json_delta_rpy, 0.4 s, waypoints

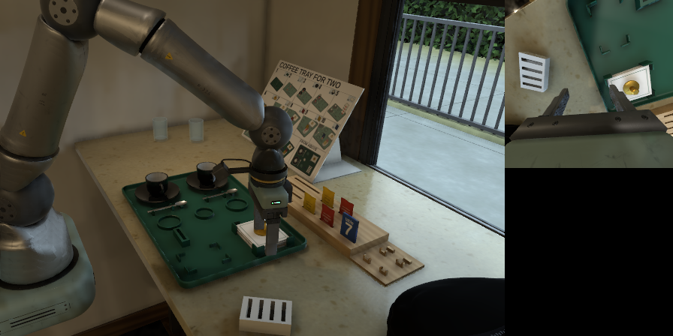R 434 -256 87, 0 0 -100, 30 96 0, 77. Base. Camera 39 -835 566, 48 77 -43, 86 -51 3

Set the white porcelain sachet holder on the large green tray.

{"arm": {"position": {"x": -66.0, "y": -113.0, "z": -23.2}, "rotation": {"roll": 0.0, "pitch": 0.2, "yaw": -19.1}}, "base": {"forward": 0.0, "left": -0.2, "turn_left": 0.0}}
